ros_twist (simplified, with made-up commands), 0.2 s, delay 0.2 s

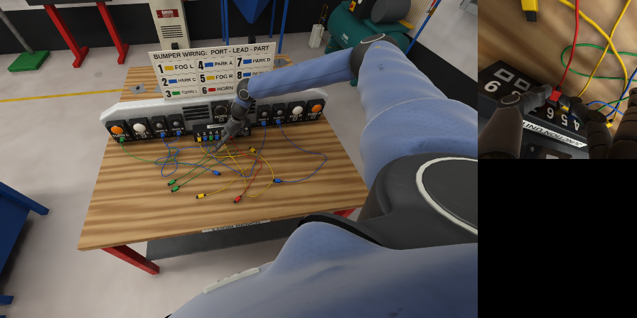R 825 -409 904, 30 4 -95, -21 98 -3, 68, tips 0 -21 179, 15 126 155, -15 13 178. Base. Head -30 53. Camera 121 -46 1751, 52 -30 -80, -51 -86 0

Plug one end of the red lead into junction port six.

twist: {linear: {x: -0.003, y: 0.001, z: -0.001}, angular: {x: 0.00, y: 0.00, z: 0.00}}
gripper: {position: 0.049}
thumb: {thumb_x: 0.000, thumb_y: 0.031, thumb_z: -0.015}
index: {index_x: 0.000, index_y: 0.000, index_z: 0.000}
middle: {middle_x: 0.000, middle_y: 0.007, middle_z: -0.002}
cmd_vel: {linear: {x: 0.000, y: 0.000}, angular: {z: 0.00}}
head: {pan: 0.00, tilt: 0.00}
